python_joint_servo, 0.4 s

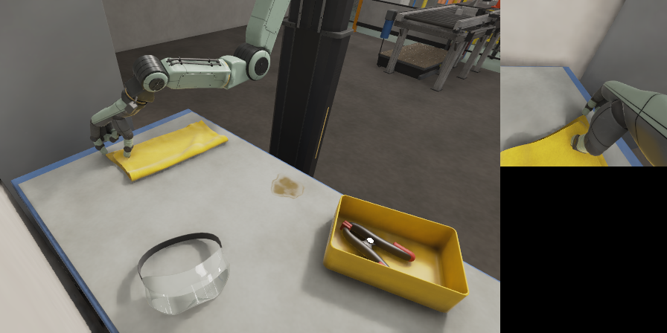R joints 7 16 86 -24 -71 52, 683 -137 27, 13 6 -99, 57 -82 2, 31, tips 19 22 149, 20 91 150, 8 52 90, -13 49 79. Torso joints 730. Camera 921 573 525, -60 -49 -64, -67 74 5
arm.servo_j([0.124, 0.286, 1.495, -0.423, -1.245, 0.916])
arm.gripper.move(0.031)
arm.move_thumb(0.019, 0.022, 0.149)
arm.move_index(0.020, 0.091, 0.150)
arm.move_middle(0.008, 0.052, 0.090)
arm.move_ring(-0.013, 0.049, 0.079)
torso.move(0.730)

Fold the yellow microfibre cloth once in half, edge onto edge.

arm.servo_j([0.115, 0.276, 1.495, -0.428, -1.239, 0.928])
arm.gripper.move(0.023)
arm.move_thumb(0.019, 0.027, 0.148)
arm.move_index(0.019, 0.088, 0.150)
arm.move_middle(0.008, 0.052, 0.089)
